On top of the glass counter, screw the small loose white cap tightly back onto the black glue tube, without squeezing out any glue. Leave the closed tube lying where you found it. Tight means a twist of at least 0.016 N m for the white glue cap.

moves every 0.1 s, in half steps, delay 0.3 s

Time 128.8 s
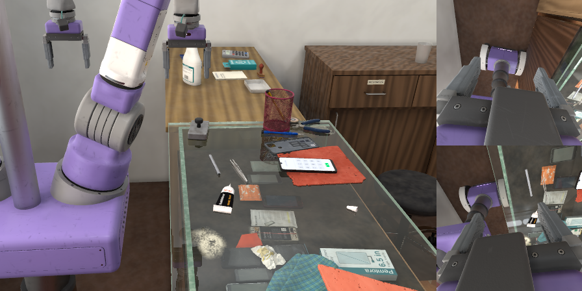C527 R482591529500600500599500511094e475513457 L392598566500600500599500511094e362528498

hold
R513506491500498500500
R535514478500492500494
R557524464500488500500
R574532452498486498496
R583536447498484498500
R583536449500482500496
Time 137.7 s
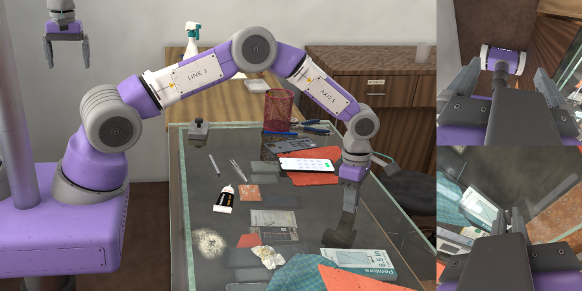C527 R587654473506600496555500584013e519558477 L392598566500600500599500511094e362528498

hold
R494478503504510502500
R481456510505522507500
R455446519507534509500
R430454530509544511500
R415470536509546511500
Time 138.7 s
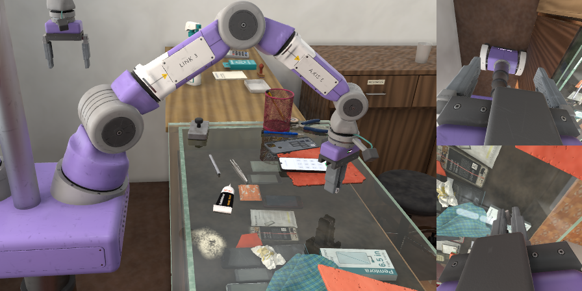C527 R575643478499600502577500564012e511544478 L392598566500600500599500511094e362528498

R407496537504540515500
R407496539504540515500
R406496541502540514500
R407498539502540516500
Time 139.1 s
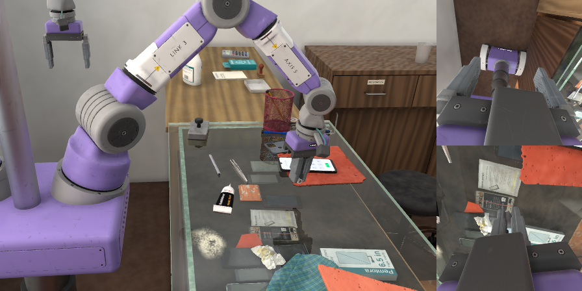C527 R554642487491599508593505537012e502534479 L392598566500600500599500511094e362528498

R407500537502540518500
R415506534500540518500
R428514530500536516500
R451522522501526512500
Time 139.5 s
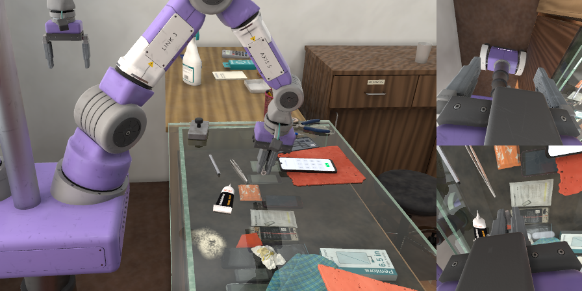C527 R533641496485598515599515507012e494527477 L392598566500600500599500511094e362528498

R475524511499516508500
R491516505
R498504502
hold
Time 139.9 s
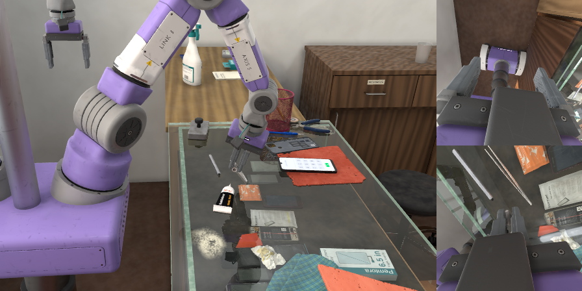C527 R515644503477595521593527477012e492525477 L392598566500600500599500511094e362528498

hold
R503516490
R504530482e516518518
R501526478
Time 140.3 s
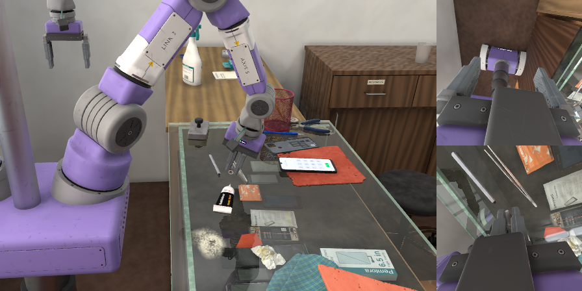C527 R514646504476595521592529474012e492526478 L392598566500600500599500511094e362528498

R499516478500498500500
R497508477
R496504479
R496504481
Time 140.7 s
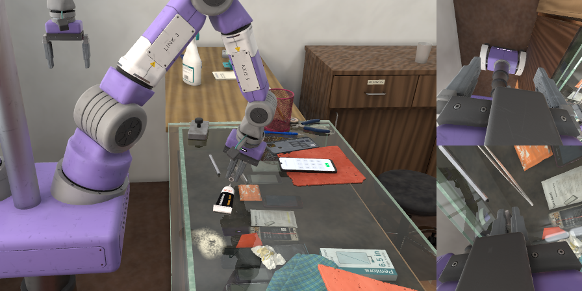C527 R514650501476595521592529474012e495528480 L392598566500600500599500511094e362528498

R496502481
R498502486
R499502490
R497500492
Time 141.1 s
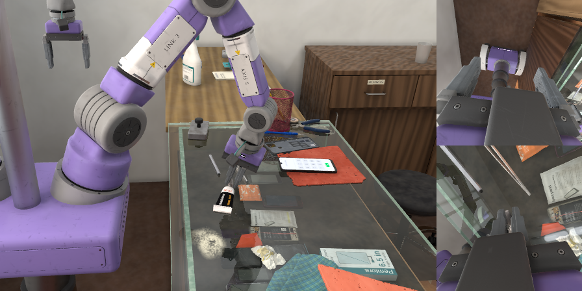C527 R513652497476595521592529475012e496529479 L392598566500600500599500511094e362528498

R499498492500500496500
R499498494497502488500
R500500498494502479500
R500500502495502475500
